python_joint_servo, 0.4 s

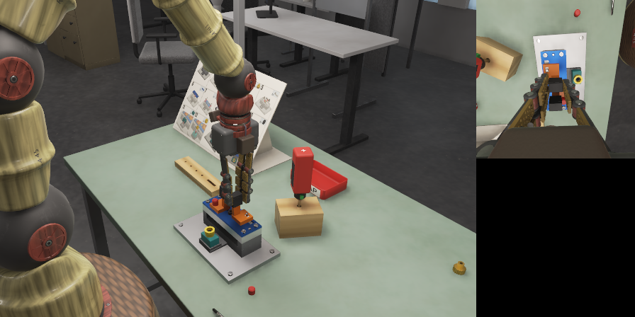R joints -5 3 28 111 0 38 104, 482 40 145, -1 -1 -100, -99 16 1, 26. Torso joints 255. Camera -100 -562 735, 60 61 -51, 71 -70 0
arm.servo_j([-0.089, 0.060, 0.495, 1.932, -0.006, 0.660, 1.822])
arm.gripper.move(0.026)
torso.move(0.255)

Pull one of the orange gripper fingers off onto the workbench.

arm.servo_j([-0.090, 0.024, 0.460, 1.930, -0.007, 0.735, 1.825])
arm.gripper.move(0.018)
